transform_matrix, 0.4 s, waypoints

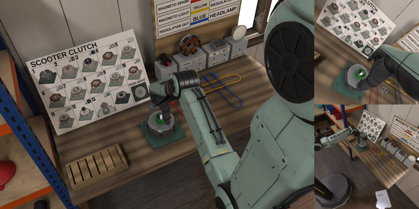R 571 -167 116, 5 0 -100, 97 -25 5, 58, tips 19 5 151, 19 112 152, 8 52 90, -13 48 79. Camera 29 248 856, 56 -41 -72, -64 -76 -6
matrix: 0.251 0.967 0.048 0.571 0.968 -0.251 -0.003 -0.167 0.009 0.047 -0.999 0.116; gripper: 0.058; thumb: 0.019 0.005 0.151; index: 0.019 0.112 0.152; middle: 0.008 0.052 0.090; ring: -0.013 0.048 0.079

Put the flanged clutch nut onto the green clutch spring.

gripper: 0.080; thumb: 0.020 -0.013 0.147; index: 0.020 0.125 0.148; middle: 0.008 0.052 0.089; ring: -0.013 0.048 0.080
